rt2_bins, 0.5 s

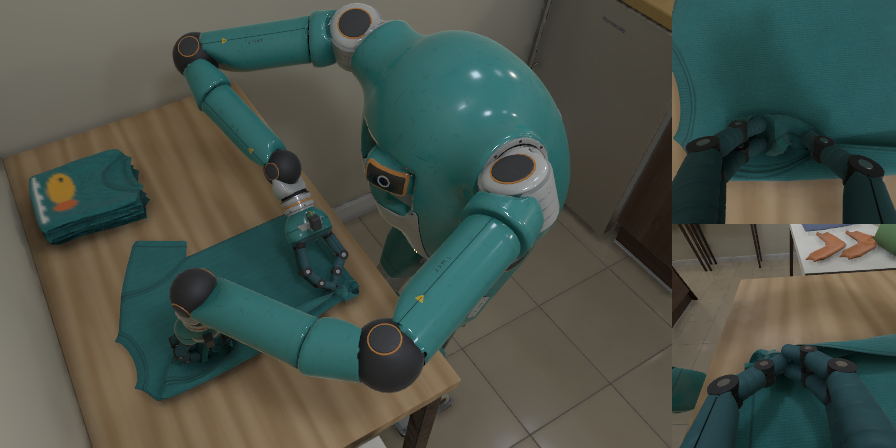R 296 64 844, 0 80 -61, 100 0 0, 0, tips 0 -5 142, 12 5 144, -12 6 144. L 549 63 826, 0 -21 -98, -100 8 -2, 37, tips 0 28 145, 12 -27 146, -12 -27 146. Base. Camera 611 640 1793, -32 -56 -76, -87 49 0

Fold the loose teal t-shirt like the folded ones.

0 128 128 128 128 128 128 254 128 128 128 128 128 128 128 128 128 128 129 128 128 128 128 240 128 120 127 128 135 127 128 136 127 128 128 128
